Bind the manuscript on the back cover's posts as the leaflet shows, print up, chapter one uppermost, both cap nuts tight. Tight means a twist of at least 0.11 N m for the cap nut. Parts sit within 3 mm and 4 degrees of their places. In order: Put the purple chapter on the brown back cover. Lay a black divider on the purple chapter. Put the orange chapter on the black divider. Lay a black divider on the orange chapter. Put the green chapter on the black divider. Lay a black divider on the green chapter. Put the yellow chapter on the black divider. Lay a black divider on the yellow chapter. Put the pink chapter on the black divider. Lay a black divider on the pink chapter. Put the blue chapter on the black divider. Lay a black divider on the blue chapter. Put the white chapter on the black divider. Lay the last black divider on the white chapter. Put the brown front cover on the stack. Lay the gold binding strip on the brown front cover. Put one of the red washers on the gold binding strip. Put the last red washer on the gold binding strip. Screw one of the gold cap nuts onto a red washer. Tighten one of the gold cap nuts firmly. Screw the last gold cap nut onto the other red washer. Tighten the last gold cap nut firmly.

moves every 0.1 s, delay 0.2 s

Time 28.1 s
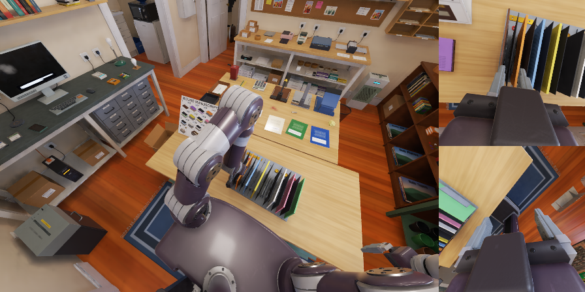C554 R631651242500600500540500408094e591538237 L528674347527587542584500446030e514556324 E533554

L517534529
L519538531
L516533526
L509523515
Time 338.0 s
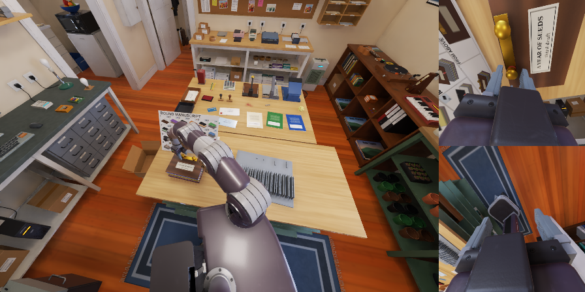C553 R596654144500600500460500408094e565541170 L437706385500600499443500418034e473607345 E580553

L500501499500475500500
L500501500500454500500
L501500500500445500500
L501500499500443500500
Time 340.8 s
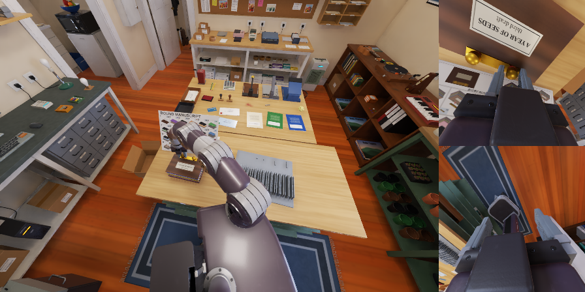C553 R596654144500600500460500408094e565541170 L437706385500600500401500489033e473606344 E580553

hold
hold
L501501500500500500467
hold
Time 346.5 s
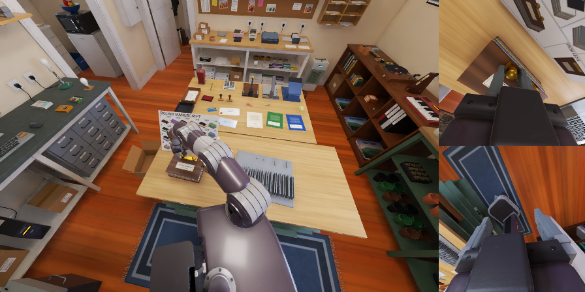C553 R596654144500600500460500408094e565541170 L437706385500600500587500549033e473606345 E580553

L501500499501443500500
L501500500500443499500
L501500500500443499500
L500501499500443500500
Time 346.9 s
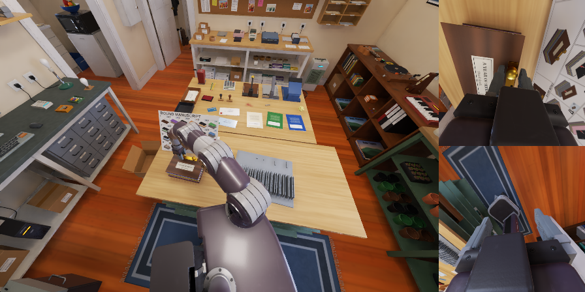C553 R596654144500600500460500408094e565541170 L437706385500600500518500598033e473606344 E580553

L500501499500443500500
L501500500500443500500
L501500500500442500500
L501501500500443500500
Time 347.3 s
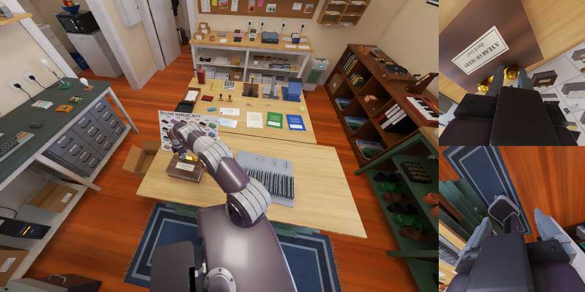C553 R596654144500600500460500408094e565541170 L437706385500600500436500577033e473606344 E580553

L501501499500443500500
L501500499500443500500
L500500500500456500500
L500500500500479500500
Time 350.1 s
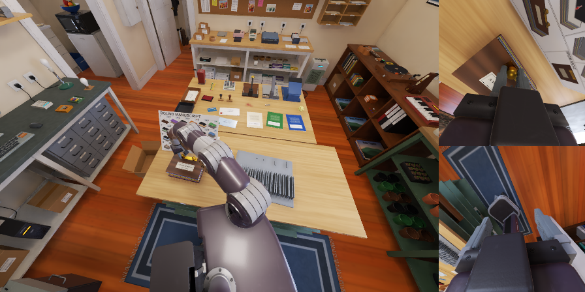C553 R596654144500600500460500408094e565541170 L437706385500600500591500542023e473607345 E580553

L501501500501557500500
L501501500500558501500
L501501500500558501500
L501501500501558500500
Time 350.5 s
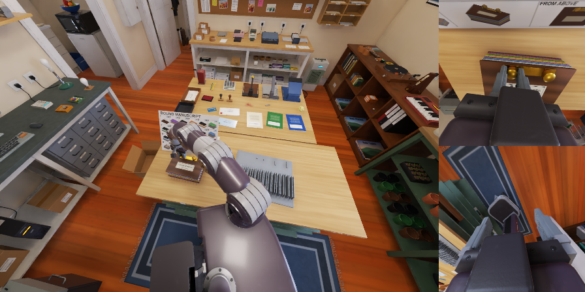C553 R596654144500600500460500408094e566541170 L437706385500600500590500457023e473607345 E580553

L501501500501557500500
L501501500501557501500
L501501500501558501500
L501501500501558501500
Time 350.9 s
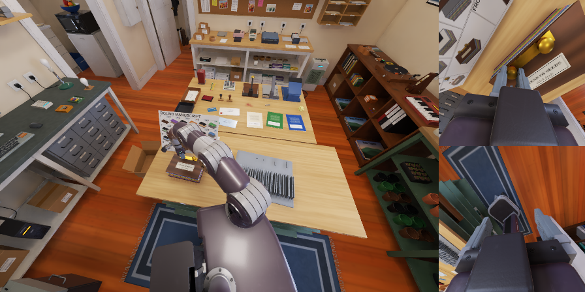C553 R596654144500600500460500408094e566541170 L437706385501600500525500403023e473607345 E580553

L501501500501553500500
L501501500501533500500
hold
hold
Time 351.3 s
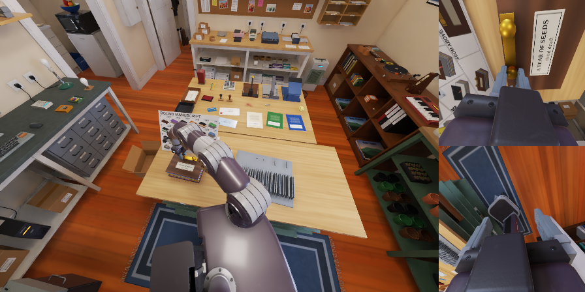C553 R596654144500600500460500408094e565541170 L437706385500600500452500412023e473607345 E580553

hold
L501500500500500500514
L501500500500500500509
hold
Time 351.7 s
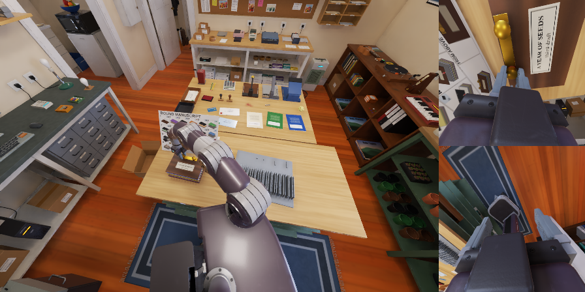C553 R596654144500600500460500408094e565541170 L437706385500600500443500418024e473607345 E580553

hold
L501501499501487500500
L501501499500464500500
L500500499500448500500
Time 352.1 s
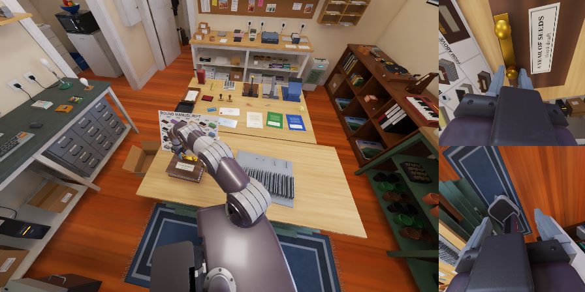C553 R596654144500600500460500408094e565541170 L437706385500600500445500416032e473607345 E580553

L500500500500444500500
L501500500500443500500
L501500500500443500500
L501501499500443500500
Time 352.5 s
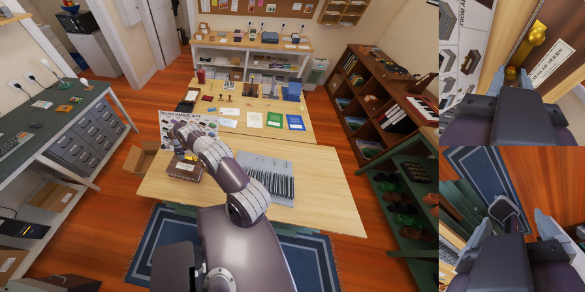C553 R596654144500600500460500408094e565541170 L437706385500600500519500402032e473607344 E580553

L501501499500444499500
L501500500500443499500
L500500500500443500500
L501501499500443500500
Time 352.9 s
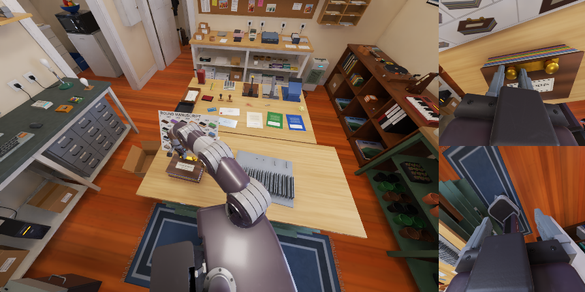C553 R596654144500600500460500408094e565541170 L437706385500600500587500451032e473607344 E580553

L501501499500443500500
L501500500500443500500
L501500500500443499500
L501500500500444499500
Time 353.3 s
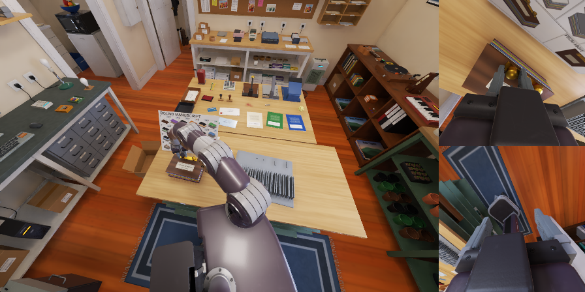C553 R596654144500600500460500408094e565541170 L437707385500600500593500536032e473606344 E580553

L500500499500444500500
L501501499500443500500
L501501500500443499500
L501500500500443500500
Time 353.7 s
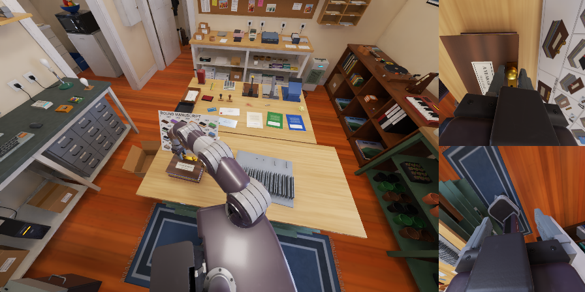C553 R596654144500600500460500408094e565541170 L437706385500600500534500594032e473606344 E580553

L501500499500444500500
L501501499500456500500
L500500500500479500500
hold
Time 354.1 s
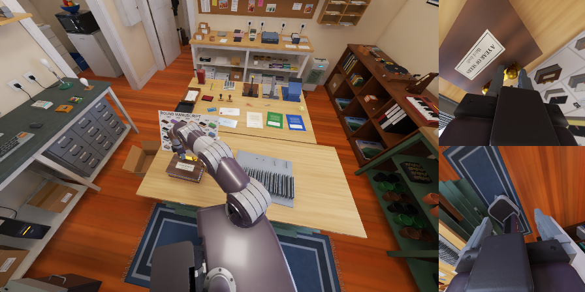C553 R596654144500600500460500408094e565541170 L437706385500600500452500587032e473606344 E580553

hold
L501501499
hold
L501501499500500500467
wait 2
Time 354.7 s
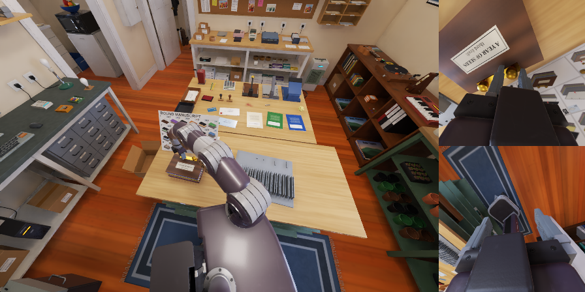C553 R596654144500600500460500408094e565541170 L437706385500600500443500582032e473607344 E580553

hold
L501500500500504500500
L501500500500522500500
L501500500500541500500
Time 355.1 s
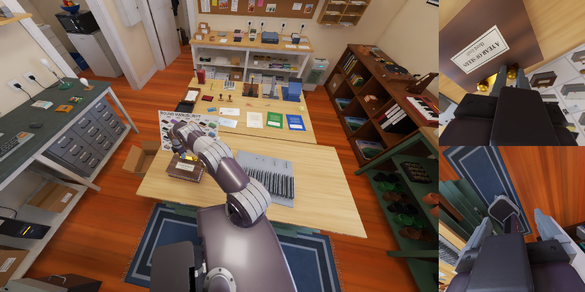C553 R596654144500600500460500408094e565541170 L437706385500600500443500582024e473607344 E580553

L501500500501549500500
L501500500501551500500
L501500500500550501500
L501500500500550501500
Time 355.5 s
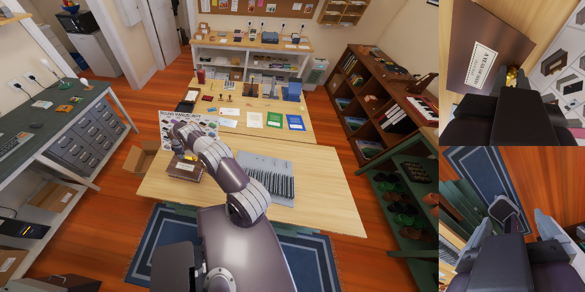C553 R596654144500600500460500408094e566541170 L437706385500600500501500600024e473607344 E580553

L501500500501552500500
L501500500500551500500
L501500500500551500500
L501500500501551500500
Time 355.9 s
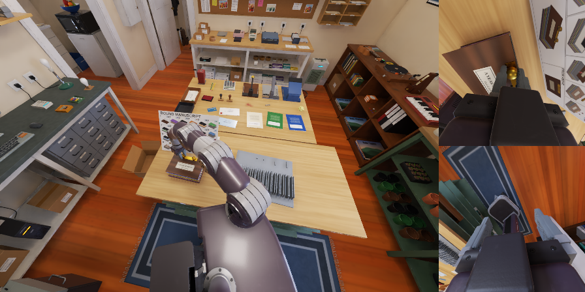C553 R596654144500600500460500408094e566541170 L437706385500600500571500570024e473607345 E580553

L501500500501551500500
L501500499500550500500
L501500499500545500500
L501500500500540500500
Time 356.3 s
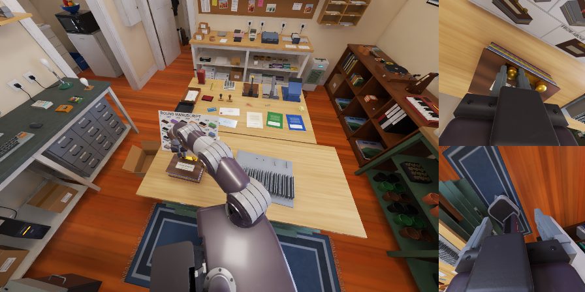C553 R596654144500600500460500408094e566541170 L437706385500600500600500500024e473607345 E580553

L501500500501538501500
L501501499501537501500
L500501499500537500500
L500500499500534500500
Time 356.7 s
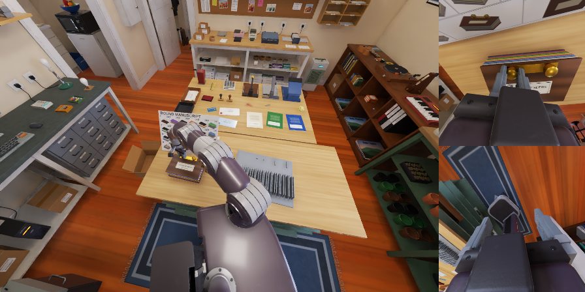C553 R596654144500600500460500408094e565541170 L437706385500600501582500443024e473607344 E580553

L501500499500522500500
hold
L501501500
hold
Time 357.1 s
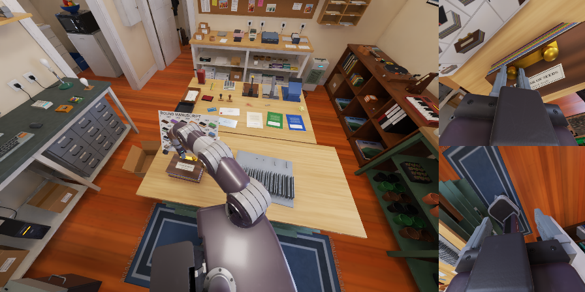C553 R596654144500600500460500408094e566541170 L437706385501600500554500416024e473607344 E580553

hold
L501501500500501501515
L501501500500501501510
hold
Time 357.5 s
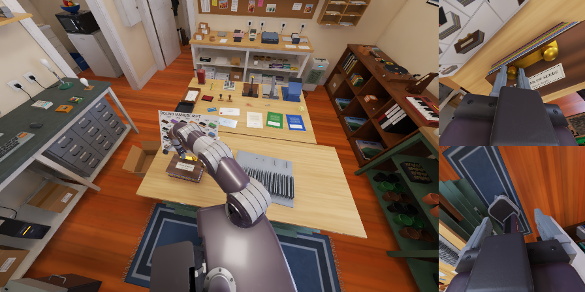C553 R596654144500600500460500408094e565541170 L437706385500600500554500416024e473607345 E580553

hold
L501498499
L501490499
L500481499500500500516
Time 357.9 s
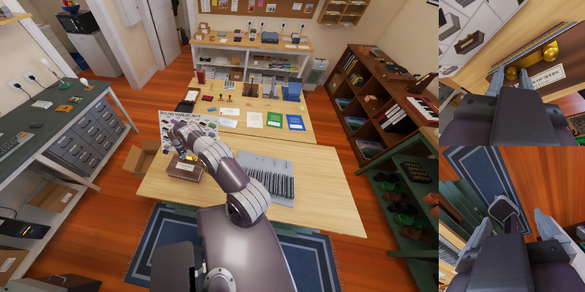C553 R596654144500600500460500408094e565541170 L437707385500600500554500416034e473607345 E580553

L500473498
L500467494
L497460485
L495456476
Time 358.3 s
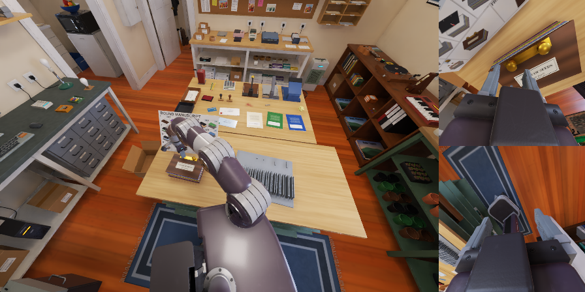C553 R596654144500600500460500408094e565541170 L437697384500600500554500416050e474600344 E580553

L495464473
L496477476
L498490486
hold
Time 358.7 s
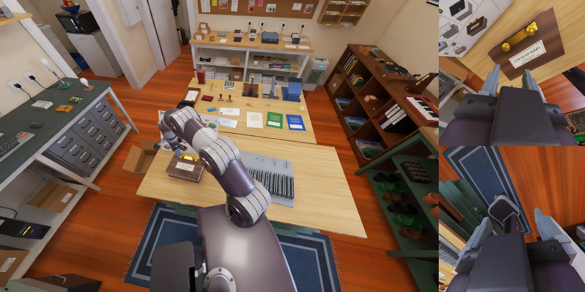C553 R596654144500600500460500408094e565541170 L435681375499600501554501416050e474582338 E580553

L501501500
L501501500
hold
hold
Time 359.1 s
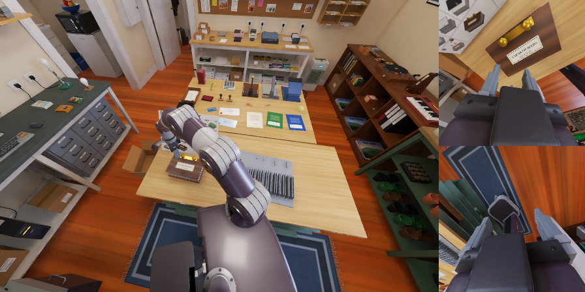C553 R596654144500600500460500408094e565541170 L435679373500600500554500416050e473579335 E580553

hold
hold
hold
hold
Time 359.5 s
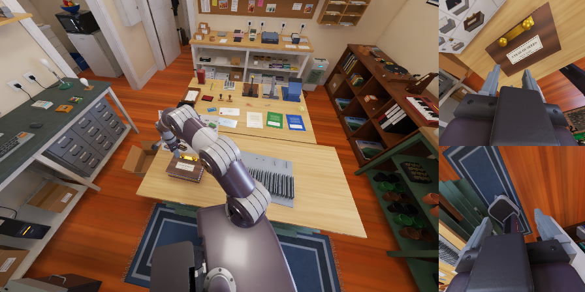C553 R596654144500600500460500408094e565541170 L435679373500600500554500416050e473579336 E580553

hold
hold
hold
hold
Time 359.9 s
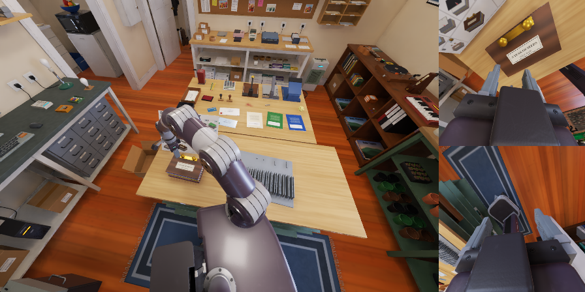C553 R596654144500600500460500408094e565541170 L435679373500600500554500416050e473579335 E580553

hold
hold
hold
hold
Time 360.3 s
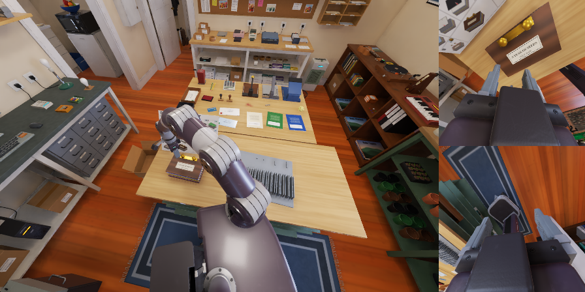C553 R596654144500600500460500408094e565541170 L435679373500600500554500416050e473579336 E580553

done
